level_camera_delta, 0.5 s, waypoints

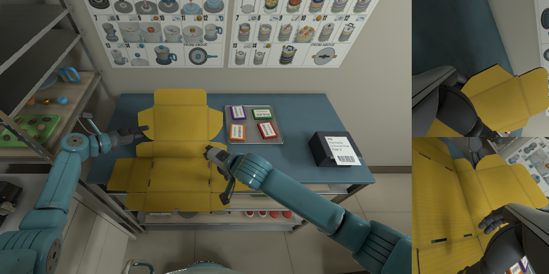R 39 578 324, 5 98 21, -62 -13 77, 80, tips 15 -1 124, 21 95 125, 4 94 125. L -190 510 433, 97 -12 20, 3 -79 -62, 96, tips 15 12 123, 21 -106 124, 4 -106 126. Base. Head 0 52. Camera 621, 0 79 62, 100 0 0

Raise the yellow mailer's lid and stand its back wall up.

R567500497475545529499t500500500i500499500m500500500 L500500500t500500500i500500500m500500500 B500500500 E501500
